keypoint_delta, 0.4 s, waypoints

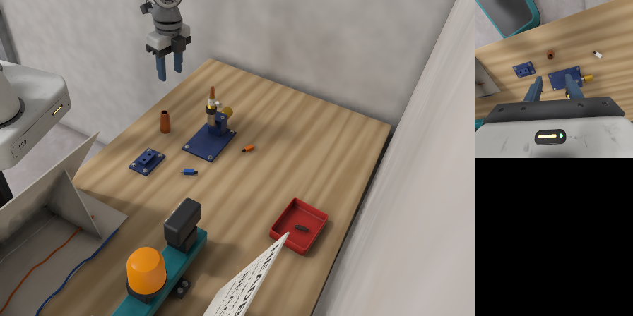R -126 638 959, 1 100 0, 64 -1 77, 46. Base. Camera 852, 6 70 71, 100 -8 0

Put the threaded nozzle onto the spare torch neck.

R483577506543499485456499516 B500500500
